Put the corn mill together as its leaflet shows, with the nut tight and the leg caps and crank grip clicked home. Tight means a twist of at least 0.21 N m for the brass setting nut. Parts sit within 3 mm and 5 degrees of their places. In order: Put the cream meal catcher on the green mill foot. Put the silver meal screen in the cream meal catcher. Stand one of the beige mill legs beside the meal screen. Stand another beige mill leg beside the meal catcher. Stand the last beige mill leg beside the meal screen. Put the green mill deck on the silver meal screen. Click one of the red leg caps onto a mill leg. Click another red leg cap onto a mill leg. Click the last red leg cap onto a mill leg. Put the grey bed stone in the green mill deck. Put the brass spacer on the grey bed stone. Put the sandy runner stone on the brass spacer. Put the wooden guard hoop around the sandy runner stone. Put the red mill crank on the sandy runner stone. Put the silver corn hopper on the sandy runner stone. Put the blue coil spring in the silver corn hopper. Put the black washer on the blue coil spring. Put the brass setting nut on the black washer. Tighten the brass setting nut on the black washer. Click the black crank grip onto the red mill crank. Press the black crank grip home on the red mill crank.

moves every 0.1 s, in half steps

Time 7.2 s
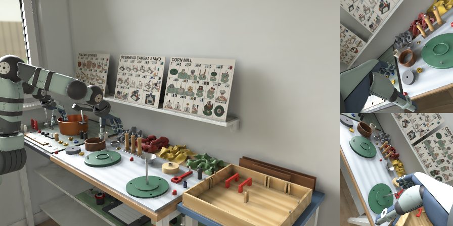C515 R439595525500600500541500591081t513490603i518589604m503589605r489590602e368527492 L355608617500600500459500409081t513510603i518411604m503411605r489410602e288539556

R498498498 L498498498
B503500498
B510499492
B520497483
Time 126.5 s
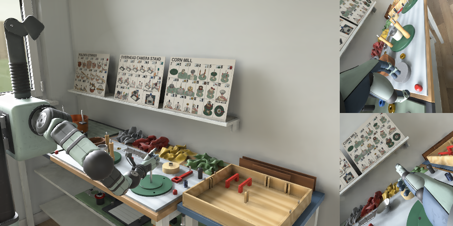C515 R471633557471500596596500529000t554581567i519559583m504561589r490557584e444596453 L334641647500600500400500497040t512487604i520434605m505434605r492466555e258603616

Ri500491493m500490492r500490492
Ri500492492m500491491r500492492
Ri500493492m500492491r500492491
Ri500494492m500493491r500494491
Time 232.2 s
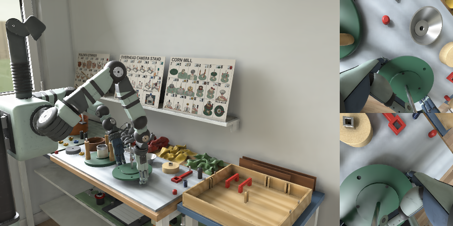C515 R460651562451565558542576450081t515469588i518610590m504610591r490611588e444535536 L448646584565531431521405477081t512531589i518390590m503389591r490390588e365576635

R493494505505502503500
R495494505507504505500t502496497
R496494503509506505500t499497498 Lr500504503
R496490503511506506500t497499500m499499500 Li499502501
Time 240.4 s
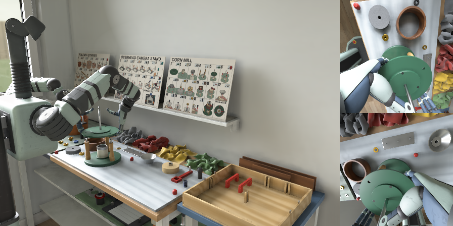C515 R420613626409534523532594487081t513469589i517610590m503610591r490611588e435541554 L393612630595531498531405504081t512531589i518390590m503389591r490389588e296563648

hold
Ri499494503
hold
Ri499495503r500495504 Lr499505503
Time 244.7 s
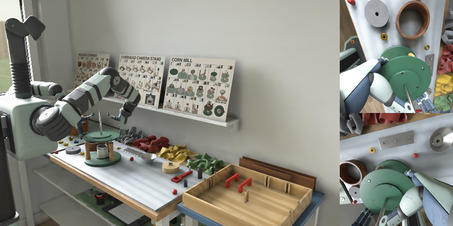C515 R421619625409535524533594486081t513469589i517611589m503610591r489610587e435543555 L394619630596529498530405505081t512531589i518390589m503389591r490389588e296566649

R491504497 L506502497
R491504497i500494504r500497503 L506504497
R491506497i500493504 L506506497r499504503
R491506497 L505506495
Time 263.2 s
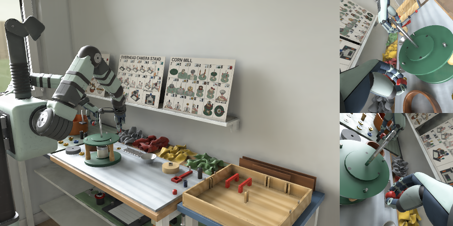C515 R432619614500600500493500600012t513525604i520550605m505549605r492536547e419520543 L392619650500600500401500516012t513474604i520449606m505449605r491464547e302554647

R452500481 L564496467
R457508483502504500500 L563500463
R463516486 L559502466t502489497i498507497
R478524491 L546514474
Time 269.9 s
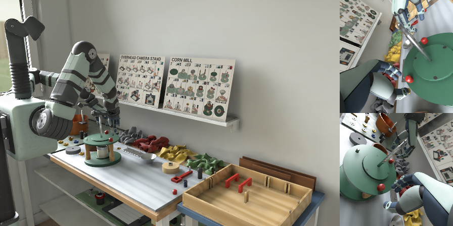C515 R429618603500600501495499600033t512517604i520562605m506562606r492534555e416516538 L404620646501600496400501507031t513483604i520439605m506439605r492466555e314551648

R565496428r500500501 L432494531486472500500t500501500i500498500m500498500r500500501
R565504427 L427500534486470500500t500503500i500497500m500496500
R563506429 L429502534486470498500m500498500
R563510429500506500500 L429504534486470498500t500504500i500496500m500496500
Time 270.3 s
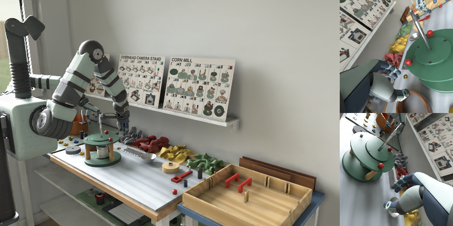C515 R442619589500600501495499600032t513517604i520562605m506562606r492534555e426516527 L390620653504599486401502485038t513486604i520435605m505435605r492466555e298557647

R564516431500512500500t500499500 L430508530486470500500t500502500i500499500m500499500
R566520432500514500500 L435514523486470498500t500504500i500496500m500496500
R568522434498512500500i500501500m500501500 L443518513487468496500t500501500i500499500m500499500
R568526434498512500500 L448520506491468493500t500504500i500495500m500496500
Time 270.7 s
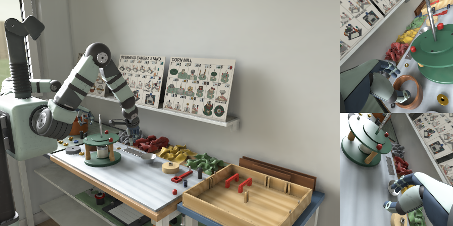C515 R456623575500600500504500600033t512516604i520562605m506562606r492534555e434518518 L377623657510597478407501463044t512489604i520433605m505432605r492466555e284564644

R564526433500514500500 L453520500491468493500t500501500i500499500m500499500
R564526431500514500500 L455524497491468493500t500505500i500496500m500496500
R566522432500514498500t500499500i500501500 L457528495491468493500t500501500i500499500m500499500
R568522432500514498500 L457528495491468493500t500504500i500496500m500496500
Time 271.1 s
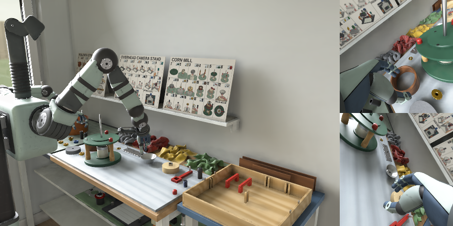C515 R470629562500600500514500599034t512516604i520563605m506563606r492534555e442522510 L368628657520595475418503443050t512492604i520429605m506429605r492466555e273573638

R568524432500514500500m500501499 L455530495491468493500t500501500i500499500m500499500
R566524434500512500500 L453528496491468493500t500504500i500496500m500496500
R564524435500512500500t500499500m500501500 L452528494491468493500t500501500i500499500m500499500
R564522435500514500500 L455528495491468493500t500504500i500496500m500496500
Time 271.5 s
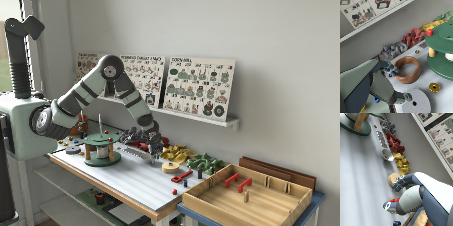C515 R483634548500600500523500597036t512515604i520563605m506564605r492534555e448528503 L359634656531592475434502425055t512494604i520426605m506427605r492466555e263584630

R564520435500514500500i500501500 L459532495491470493500t500501500i500499500m500499500
R564522435500514498500 L465542496493474495500t500505500i499496500m500496500
R564526435500512498500t500499500m500501500 L471550497495480497500t500507500i499494500m500494500
R561532439500512500500 L483552497498490498500t500510500i500491500m500490500
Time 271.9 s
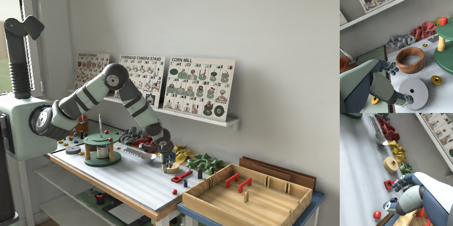C515 R497639535500600500532500595037t512515604i520564605m506564605r492534555e453535496 L352643656538589476447500415067t512500604i520421605m506421605r492466555e257592621

R554542447500512500500 L491548497t500511499i500490499m500489500
R535550466 L498538498t501509499i500492499m500491500
R516554485 L496528499i500495499
R504546497 L496516499
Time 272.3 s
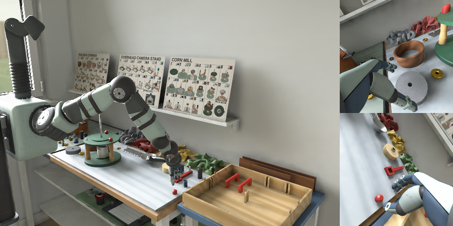C515 R504650529500600500536500593038t512514604i520564605m506565605r492534555e458545492 L352651656538589476447500415081t513510603i520411604m506411605r492466555e257593620

R498534500 Lt500501500
R498518498
R498506498
hold
hold
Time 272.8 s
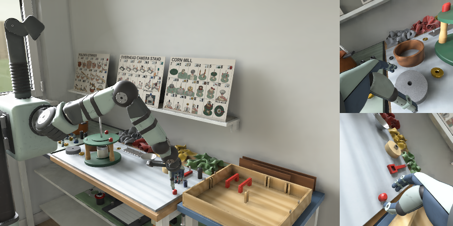C515 R504653529500600500536500593038t512514604i520564605m506565605r492534555e460549492 L352651656538589476447500415081t513511603i520412605m506411605r492466555e257594620

hold
hold
R496498501
hold
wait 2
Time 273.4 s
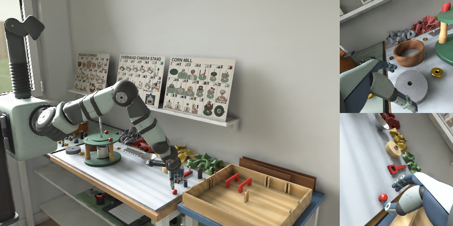C515 R503653529500600500536500593038t512514604i520564605m506565605r492534555e460548493 L352651656538589476447500415081t513511603i520412605m506411605r492466555e257594620

R498502498m500499500 L500502500
R498506498t500501500 L498506500
R498512498 L498512500
R500516498 L496516501
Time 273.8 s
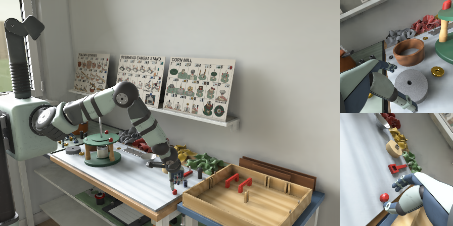C515 R503655529500600500536500593037t512515604i520564605m506564605r492534555e461550493 L352653656539589476447500415081t513511603i520412605m506411605r492466555e257593620

R497518496i500499500m500499500 L498516500
R497516496t500501500 L500516500
R498516498t501504500i500498500m500498500 L500516500
R498516498t500501500i500499500m500499500 L498516500
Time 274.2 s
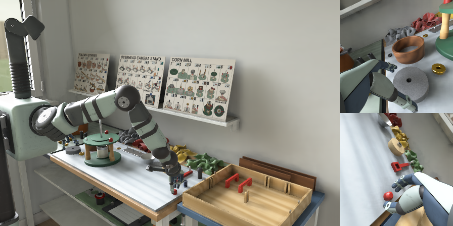C515 R503659529500600500536500593034t513517604i520563605m506563605r492534555e462553493 L352657656538589476447500415081t513511603i520412605m506411605r492466555e258593621

R498514498 L498516498
R498510498t500499500 L498516500
L498514500
L498510500
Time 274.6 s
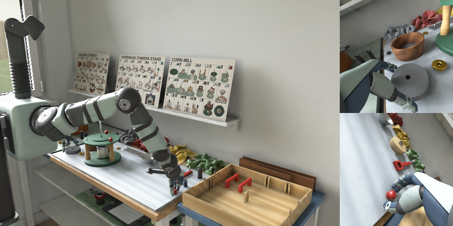C515 R503661529500600500536500593034t513516604i520563605m506563605r492534555e462555493 L352660657538589476447500415081t513511603i520412605m506411605r492466555e258593622

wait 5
L498500498
hold
hold
hold
Rt500503500i500497500m500497500
Rt500504500i500498500
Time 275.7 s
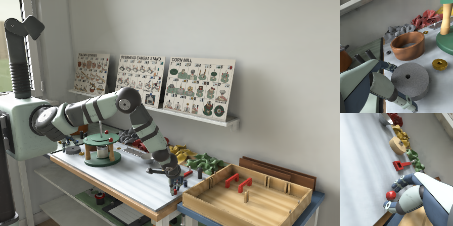C515 R503661529500600500536500593033t513517604i520562605m506562605r492534555e462554493 L352661657538589476447500415081t513511603i520412605m506411605r492466555e258592622

R500500500t500501500i500499500m500499500
Rt500502500i500499500m500498500
Rt500507499i500496500m500496499r500500499
R498498498t500503500i500497500m500496500r500500501
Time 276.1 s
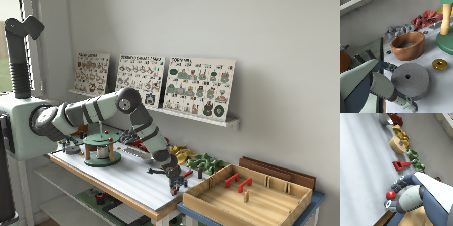C515 R503661529500600500536500593027t513520604i520560605m506559605r492534555e463555493 L352661657538589476447500415081t513511603i520412605m506411605r492466555e258592622

Rt500504500i500495500m500495500r500500501
Rt500503500i500495500m500496500r500500501
Ri500495500m500495500
Rt500503500i500495500m500495500
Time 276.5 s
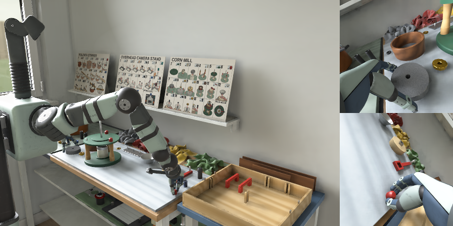C515 R503661529500600500536500593017t513524604i520554605m506554605r492534556e463555493 L352661657538589476447500415081t513511603i520412605m506411605r492466555e258592622

Rt500501500i500495500m500497500
Rt500499500i500495500m500501500
Rt500502499i500499499m500498499
Rt501509498i499497499m499495498r500500498
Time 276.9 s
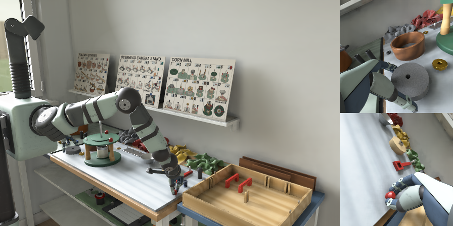C515 R503661529500600500536500593016t513523605i520550606m506552605r492534556e462555493 L352661657538589476447500415081t513511603i520412605m506411605r492466555e258592622

Rt501515496i499496498m499493497
Rt501511497m500495498r500500497
Rt501511497i499494498m500494498
R498492498r500500498
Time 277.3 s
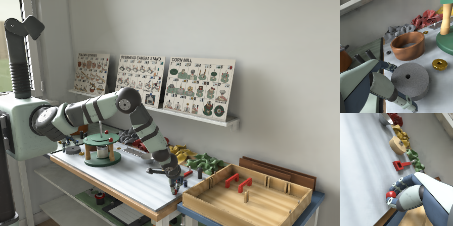C515 R503661529500600500536500593012t513526604i520551605m505551605r492534553e462555493 L352661657538589476447500415081t513511603i520412605m506411605r492466555e258592622

R500480498t501511497r500500498
R500464500t501512496r500500498 L499498496
R500448500498500500500r500500498e483460495 L503498495
R492432503t501513496m500494497r500500498e475446498 L505498493
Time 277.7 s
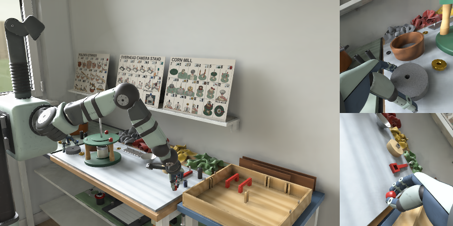C515 R503654529500600500536500593012t513526604i520551605m505551605r492534551e460549492 L352661656538589476448500415081t513511603i520412605m506411605r492466555e259592623

R479420509i499494498m500493497r500500498 L505498495
R461428523500496500500r500501498 L503500493
R441444538500492500500t501514496i498493498r500501498 L503500493
R429462548500490500500t501515495i498492497m499492496 L505500493
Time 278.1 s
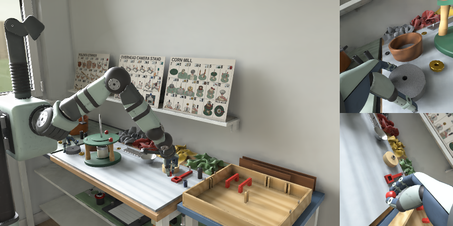C515 R496640534500600500534500594012t513526604i520551605m506551605r492534549e453536494 L353660655539589476448500415081t513511603i520411605m506411605r492466555e259592624

R424470553500490500500r500501499 L505498495
R424474553500490500500r500501499 L505498495
R424474553500490502500 L507498493
R426472553500490502500 L505498493
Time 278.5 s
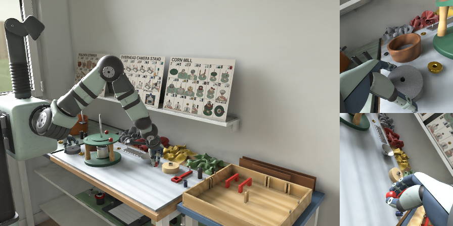C515 R480635545500600500527500596011t513526604i520550605m505550605r492536547e447527501 L355660654539589476448500415081t513511603i520411604m506411605r492466555e260591625

R426474553500492502500 L503498495
R424474555500492500500 L503500495
R424474555500490500500 Lt500499500
R424474553502490500500
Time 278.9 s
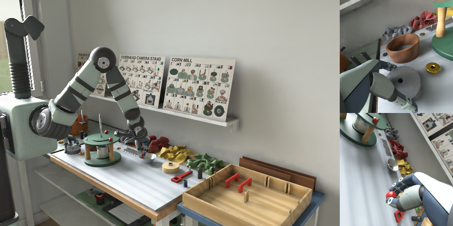C515 R465629557500600499521501598011t513526604i520550605m505550605r492536547e440521508 L356661654538589476447500415081t513512603i520411604m506411605r492466555e261590626

R423474551502490500500 L498498498
R423474549500490502500 Lt500498501
R424474553500490502500 Lt500497501
R422474555500490500500
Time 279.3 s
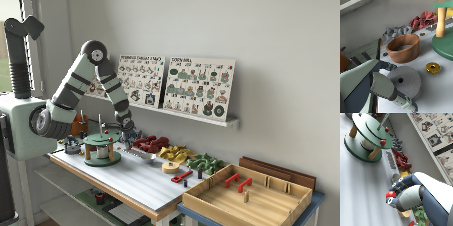C515 R449624568500600500514500599011t513526604i520550605m505550605r492536547e430515516 L356660654539589476447500415081t513511603i520411604m506411605r492466555e261590626

R424472553500490500500
R423474551500490500500
R422478553502490502500
R424486553502492502500t500515495r500501500
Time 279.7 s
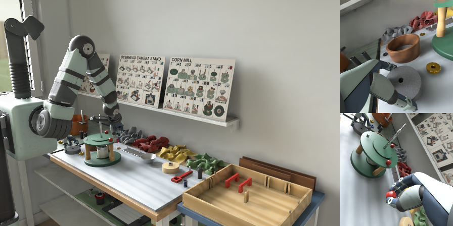C515 R433619580500600499507501600011t513527604i520550605m505550605r492536547e418511524 L356660654539589476447500415081t513510603i520411604m506411605r492466555e261590626

R426492555500492500500
R428496556500490500500 Lt499500500
R427500559500490500500
R428502558502492500500e479510532
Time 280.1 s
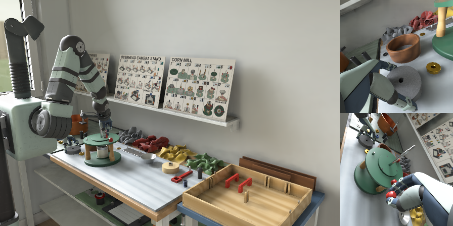C515 R418618592500600499501501600011t512527604i520550605m505551605r492537547e406511533 L356661654539589476447500415081t513510603i520411604m506411605r492466555e261590626

R428502558502492500500e506512521
R428500558502492502500e524516520
R426500557500490502500e519518529 Li499500500
R424500557500490500500e510522539 Lt501500500
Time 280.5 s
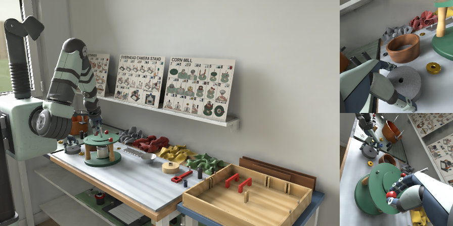C515 R403619605500600499495500600011t512527604i520550605m505551605r492537547e408514538 L356660654538589476447500415081t512510603i520411604m506411605r492466555e261590626

R422502557500490500500e511528545
R433510549502492500500e510532547
R455522536e499532545
R475530522502498500500e494528539
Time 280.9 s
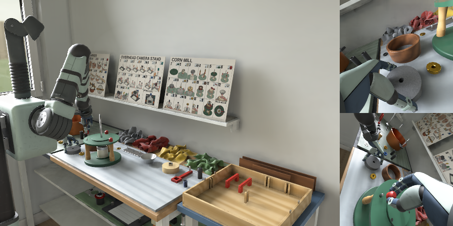C515 R389621616500600500489500599011t512527604i520550605m505551605r492537547e409520547 L356661654539589476447500415081t513510603i520410604m506411605r492466555e261590626

R491532510e503526532
R498524500e514520522
R502512498
Li500501500
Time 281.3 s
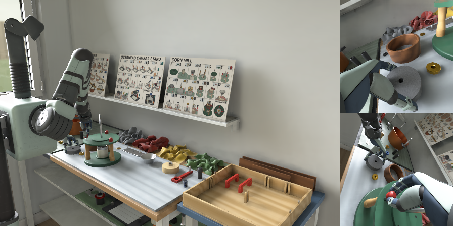C515 R388626617500600500489500599011t512527604i520550605m505551605r492537547e411524552 L356661654538589476447500415081t513510603i520410604m506411605r492466555e261590626

R501498496500500500500
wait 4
Lt499500500i501499500
R501498496
hold
hold
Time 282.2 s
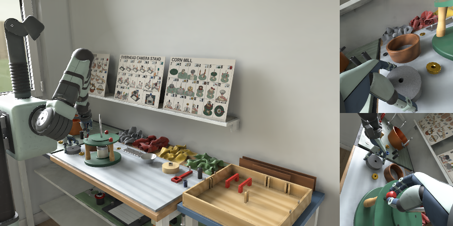C515 R388626617500600500489500599011t512527604i520550605m505551605r492537547e411524552 L356661654539589476447500415081t512511603i521410604m506411605r492466555e261590626

hold
R501500496 Lt501500500i499500500
R501502494
R499504492 Li499501500
hold
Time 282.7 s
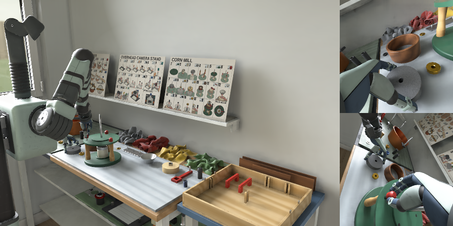C515 R388627617500600500489500599011t512527604i520550605m505551605r492537547e411524552 L356660654539589476447500415081t513511603i520411604m506411605r492466555e261590626

R499504496
R499504496
R501504496
R501504496
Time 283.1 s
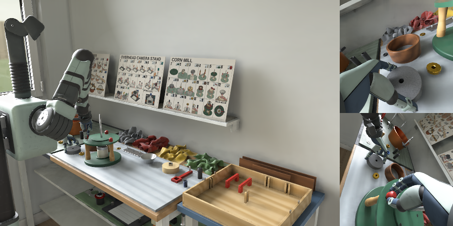C515 R388628617500600500489500599011t512527604i520550605m505551605r492537547e411524552 L356660654539589476447500415081t513511603i520412605m506411605r492466555e261590626

R499504496 Li500499499
R499504496
Li500499499
R501504496
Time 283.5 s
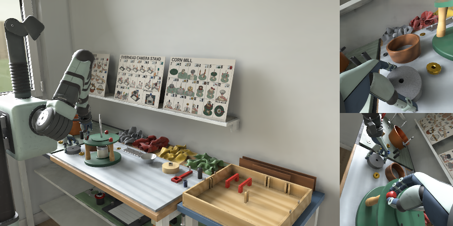C515 R388629617500600500489500599011t512527604i520550605m505551605r492537547e411525553 L356660654539589476447500415081t513511603i520412605m506411605r492466555e261590626

R499504496 Li500498499
R499504496
R499504496 Li500498498
R501504496 Li500498498
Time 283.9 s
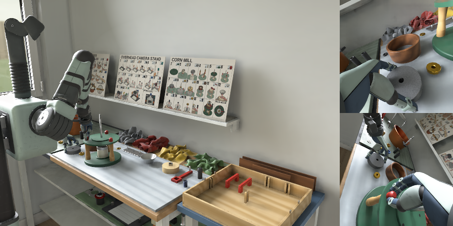C515 R388630617500600500489500599011t512527604i520550605m505551605r492537547e411525554 L356660654539589476447500415081t513511603i520411604m506411605r492466555e261590626

R501504496 Li500497498
R501504496 Li500497498
R501506496 Li500497498
R501506496 Li500497498
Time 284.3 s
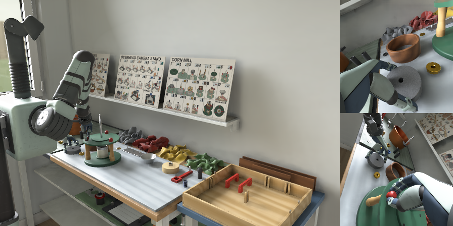C515 R388630617500600500489500599011t512527604i520550605m505551605r492537547e412526554 L356661654539589476447500415081t513511603i520410604m506411605r492466555e261590626

R501498496
hold
Li500497498
Li500497498
Li500497498
Li500497498
Li500497498
Rt502515495 Li500497498
Li500497498
Li500497498
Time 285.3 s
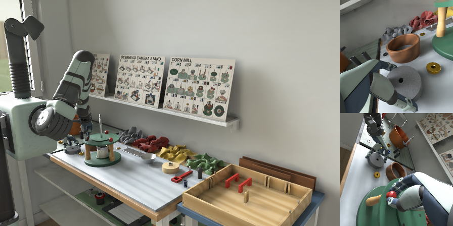C515 R389630616500600500489500599011t512527604i520550605m505551605r492537547e412526554 L356661654539589476447500415081t513511603i520409604m506411605r492466555e261590626

Li500496498
hold
hold
R499498496 Li500499500
R499496496 Li500501500
R499494496 Li500502501
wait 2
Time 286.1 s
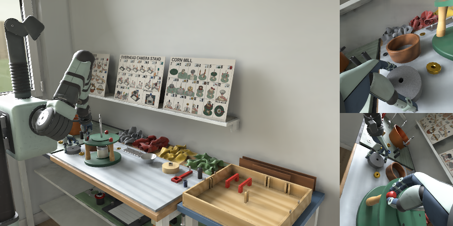C515 R389630616500600500489500599011t512527604i520550605m505551605r492537547e411525553 L356661654538589476447500415081t513511603i520410604m506411605r492466555e261590626

hold
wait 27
Li501501500
hold
hold
